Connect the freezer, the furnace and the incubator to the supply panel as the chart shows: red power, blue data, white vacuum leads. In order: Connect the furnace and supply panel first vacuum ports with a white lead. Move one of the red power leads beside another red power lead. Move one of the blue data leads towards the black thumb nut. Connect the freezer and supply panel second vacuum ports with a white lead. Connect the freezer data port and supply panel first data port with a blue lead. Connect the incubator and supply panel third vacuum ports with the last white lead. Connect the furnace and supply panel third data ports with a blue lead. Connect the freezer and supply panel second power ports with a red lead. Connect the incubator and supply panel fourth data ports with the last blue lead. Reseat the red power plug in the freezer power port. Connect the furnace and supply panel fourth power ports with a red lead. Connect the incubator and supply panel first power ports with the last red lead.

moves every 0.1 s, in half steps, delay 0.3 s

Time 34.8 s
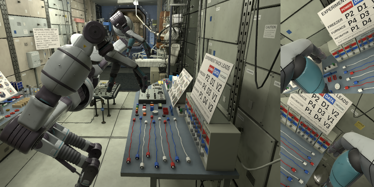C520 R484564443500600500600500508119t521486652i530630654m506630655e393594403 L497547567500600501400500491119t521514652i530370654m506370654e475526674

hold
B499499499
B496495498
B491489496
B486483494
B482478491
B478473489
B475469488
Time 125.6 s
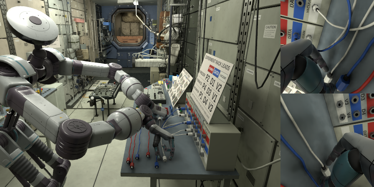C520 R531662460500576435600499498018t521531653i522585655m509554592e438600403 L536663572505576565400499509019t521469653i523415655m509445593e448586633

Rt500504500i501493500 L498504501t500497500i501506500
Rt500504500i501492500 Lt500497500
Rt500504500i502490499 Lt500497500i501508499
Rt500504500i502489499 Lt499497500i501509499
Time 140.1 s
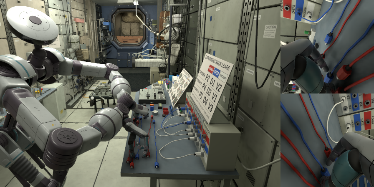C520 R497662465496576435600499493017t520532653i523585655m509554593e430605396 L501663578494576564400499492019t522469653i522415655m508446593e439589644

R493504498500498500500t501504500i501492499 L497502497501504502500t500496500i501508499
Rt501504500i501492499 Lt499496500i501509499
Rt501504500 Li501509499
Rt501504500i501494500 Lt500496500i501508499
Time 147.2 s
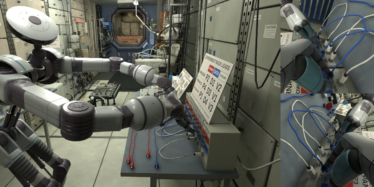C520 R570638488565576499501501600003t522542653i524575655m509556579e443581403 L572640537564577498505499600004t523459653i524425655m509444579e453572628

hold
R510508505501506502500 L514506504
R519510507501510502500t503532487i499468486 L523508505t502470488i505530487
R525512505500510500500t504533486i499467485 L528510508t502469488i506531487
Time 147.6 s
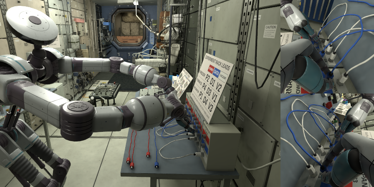C520 R571638488565576499501501600003t522542653i531574656m509556579e443581403 L572640536564577498505499600004t523459653i524426655m509444579e453572628

R527514500t504533487 L530512507i505531486
R526512496 L525514505i502532486
R522510495t503533487 Li506532486
R515506500 L514508504
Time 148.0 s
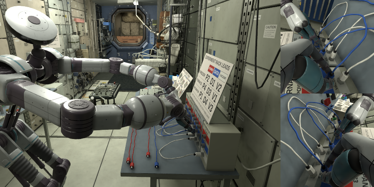C520 R572638489565576495507500600003t522542653i525574655m509556579e444580405 L573640537564577498505499600003t523458653i526425655m509444579e454574627

R508504504 L506504500
R502502506 L502502499
R497500505 L497500499
hold
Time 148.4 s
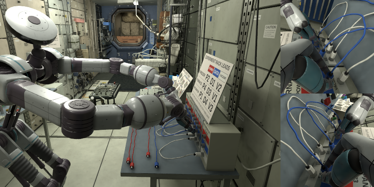C520 R572638489565576495507501600003t522542653i524574655m509556579e445580405 L573640537564577498505499600003t522458653i524426655m509444579e454574627

hold
R501500502500502500500e503492501
R503502501500504500500e503490501 L502500499
R510506499500504500500e504496507
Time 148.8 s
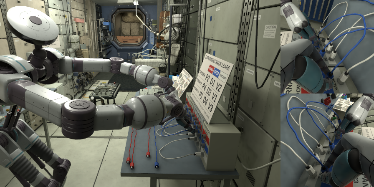C520 R571638489565576495507501600003t521541653i524574655m509556579e444580404 L573640537564577498505499600003t522459653i524426655m509444579e454573628

R519508494e506506513
R525510492
R529510491
R529512491
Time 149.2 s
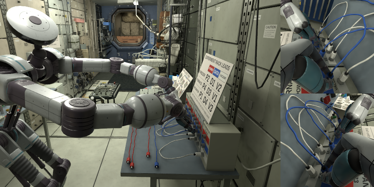C520 R571638489564576494509501600003t521541653i524574655m509556579e444578404 L573640537564577498505499600003t522459653i524426655m509444579e454573628

R525512492
R515508495
R506502500
R503502501
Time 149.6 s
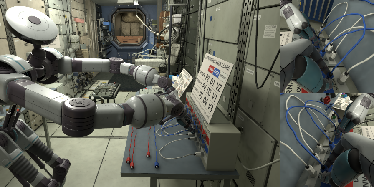C520 R572638489564577494508501600003t523541653i525574655m509556579e445579405 L573639537564577498504499600003t522459653i524426655m509444579e454574627

R499500503
R499500503
hold
hold
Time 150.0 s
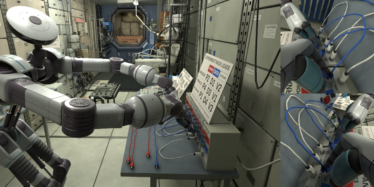C520 R571638489564576494509501600003t522541653i524574655m509556579e444578404 L573640537564577498504499600003t522459653i524426655m509444579e454573628

Rt502518495i503483494 Lt502484495i503517495
Rt501500500i500499500 Lt500501500i500501500
Rt500499500i500501500 Li500499500
R503500501
R503500501t500500499i500501500 Lt500500499i500499500
hold
Rt500497499i499505499m500500501 Lt500504500i499495500m500500501
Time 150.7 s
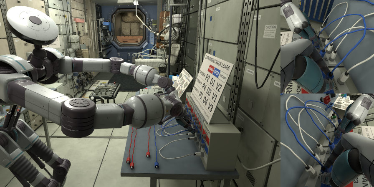C520 R571638489565576493509501600007t521539654i524575656m509556579e444578404 L573639536564577498505499600006t522461653i524424655m509444579e454573628

Rt500494499i499508499m500501504 Lt500508500i499491499m500499504
Rt500491500i498509500m500498508 Lt499509501i498491499m500500506
Rt500494500i499506500m500496507 Lt499505500i499495499m500502510
Rt500498500m500498508 Li500499500m500501506
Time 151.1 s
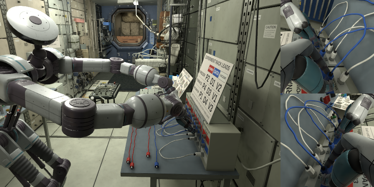C520 R571638489565576494509501600010t521536653i524578655m509556579e444578404 L573640536564577498505499600010t522463653i523421655m509444579e454573628

Rm500500506 Lm500499504
Lm500500503
Rm500501503 Lm500500503
hold
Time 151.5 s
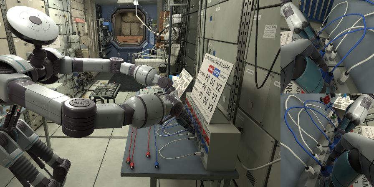C520 R571638489565576494509501600019t521530653i523585655m509553589e444578404 L573640537564577498505499600019t521469653i523414655m509445588e454573628

Lm500500502
R492490501 L492490501
R475472502 L477472501e493470519
R453456498e480462458 L455456510m500500501e479456540
R428452492e467456441 L433448528e464454564
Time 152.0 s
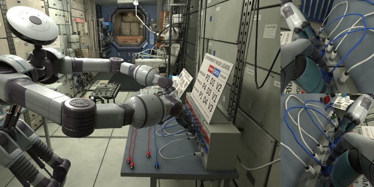C520 R571638489565576494509501600019t521530653i523585655m509555593e444578404 L573640536564577498505499600019t521469653i523415655m509445592e454573628

R412464480500504500500e455462431 L422462550499496503500e450458579
R405482474501510502500e447472427 L420480565499490503500e440460582
R413498471501518502500 L427498567499482503500e443458573
R424508474501528502500 L439504559501474502500
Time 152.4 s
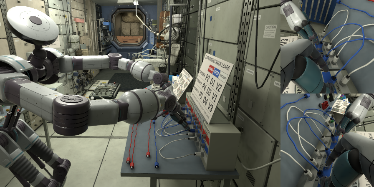C520 R561630488565576493510501600019t521530653i523585655m509555593e441572397 L563632540564577499504498600019t521469653i523415655m509445593e450566635

R436506478501534502500 L450504547501470502500
R444506482501538502500 L454506540501466502500
R451506484501538502500 L458506539501464502500
R454504487498540501500 L461502536500464500500
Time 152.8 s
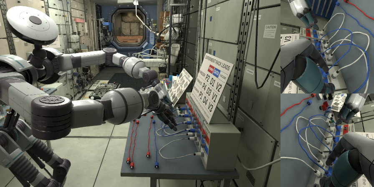C520 R544629482563576484524500597019t521530653i523585655m509555593e430568384 L550630553563577508490499599019t521469653i523415655m509445593e439557650

R458504486498540501500 L465502536500464500500
R460504487498540501500 L468506531500464500500e481522519
R462508487498540501500 L469506529500462500500e488516510
R463510489498540501500 L471508528502462499500
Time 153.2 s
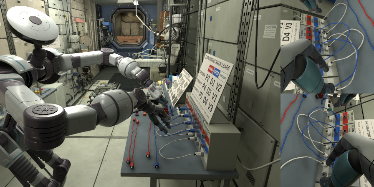C520 R534630478556576468549500587019t521530653i523585655m509555593e426574380 L541631561559577522466499594019t521469653i523415655m509445593e432558657

R465510490500538500500 L471508528502464499500
R465514490498538501500 L473516528502464499500
R468516491498540501500e520516523 L474514525500464500500
R470518493498540501500e524516528 L476518522500464500500
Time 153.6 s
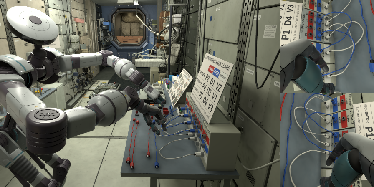C520 R526631475546577455571500571019t521530653i523585655m509555593e426578381 L534632568552577537443499582019t521469653i523415655m509445593e428562660

R474522491498540501500e525516532 L479522519502464499500
R477526493496540501500 L481526519503464501500
R479530494496540501500 L484528516503464501500
R482534495498538501500 L486532515503464501500e526516475
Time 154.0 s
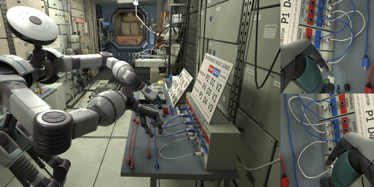C520 R519634472532577445587499549019t521530653i523585655m509555593e429582385 L529635574541577548425499566019t521469653i523415655m509445593e428566661

R486536494498538501500 L487536512502464499500e530516469
R486538494499540503500 L489538512502464499500
R487538494497538503500e524526543 L490538509503464501500
R489534497499534503500e522520541 L492536509501466502500
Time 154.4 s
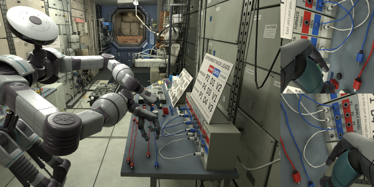C520 R514640471517577438597498524019t521530653i523585655m509555593e433587391 L525641578528577557411499545019t521469653i523415655m509445593e432570657

R491530499498530501500e515522533 L492530509501472502500
R493524498498522501500 L494522508503480501500
R494516500498514501500 L495516504503488501500
hold
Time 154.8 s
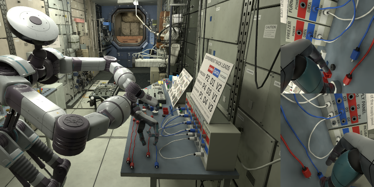C520 R511647469500577436600499499019t521530653i523585655m509555593e437592398 L523648580514577562403499522019t521469653i523415655m509445593e437574651

L500502500500498500500
hold
R500500500
R500502500 L500502500
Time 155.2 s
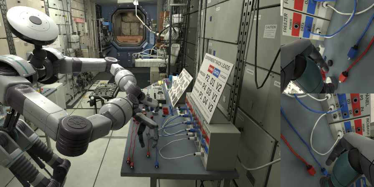C520 R510649469494576436600499490019t521530653i523585655m509555593e439596402 L522651581508576564401498515019t521469653i523415655m509445593e439576649

R502518499 L500518500500498500500
R502536499501500502500 L498536501500496500500
R500550500 L498550501502496499500
R502550499e497518505 L500552500
R500544500e497514505 L500544500e503516491
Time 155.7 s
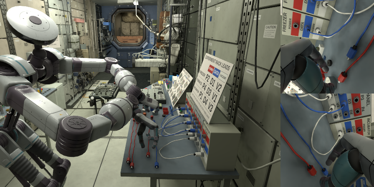C520 R510651469494576436600499490019t521530653i523585655m509555593e439596402 L521653581508576564401499514019t521469653i523415655m509445593e439577648

R500530500 L500532500e503508495
R498516501 L500514500
hold
hold
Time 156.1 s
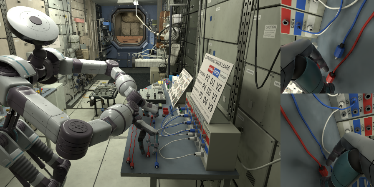C520 R510661469494576436600500490019t521530653i523585655m509555593e438600403 L521662581507576565401499512019t521469653i523415655m509445593e440582646

hold
Ri500499500
Li500501500
R500502500500502500500t500503500i500496500 L500502500498500501500t500496500i500505500
hold
Rt500503501i500495500 Li501505500
Rt500503501i501494500 L501504502t500497501i501507500
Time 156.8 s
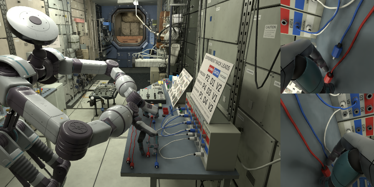C520 R510662469494576436600500490019t521530653i522586655m509555593e438601404 L521663581507576565401499513019t521469653i523415655m509445593e440582646

Rt500503501i501493500 Lt500497501i501507500
Rt500505500i501492500 Lt500497500i501508499
Rt500506499i501491499 Lt500494500i501510499
Rt500506500i502490499 Lt500494500i501510499
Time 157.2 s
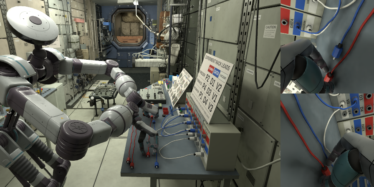C520 R510662469494576436599499490016t521533653i522584655m509555593e438601404 L522663581508576564401499513014t521465653i523416656m509445593e440582646

Ri502489499 Lt500495500
Rt500501500i501490499 Lt500499500i502511499
Rt500498500i501489499 L498506501t500499499i501508498
Rt500504499i501492498 Lt501494498i502511497m500500499
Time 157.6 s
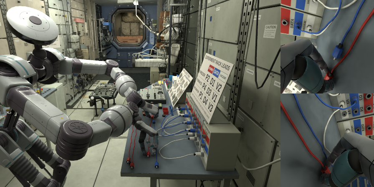C520 R510662469494576436599499490008t521539653i523580656m509555593e438601404 L522663581508576564401500513007t521460654i523420656m509445593e440582646

Rt501510497i502487496m500500498 Lt501487496i502516495m500501496
R498498501t502517495i503482493m500499496 L498500501t502482495i504522493
R497476503t503523492i505473490 L497478497t502476492i505530489m500500496
R501448508501496502500t502526491i505471489m500500496 L500450494499504503500t502475491i505530488m500500496
